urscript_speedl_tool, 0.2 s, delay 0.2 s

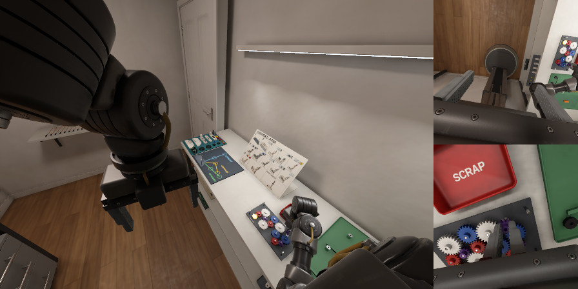R 356 749 344, 0 100 0, 41 0 -91, 13. L -102 263 157, 0 100 0, 92 0 39, 110. Base. Head -23 34. Camera 799, 0 57 82, 100 0 0

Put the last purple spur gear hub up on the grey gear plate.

speedl(in_tool([0.000, 0.000, 0.022, 0.00, 0.00, 0.00]), a=5) # right
rq_move(255) # right
speedl(in_tool([0.000, 0.000, 0.000, 0.00, 0.00, 0.00]), a=5) # left
rq_move(0) # left
set_base([0.000, 0.000, 0.00])
set_head([0.00, 0.00])
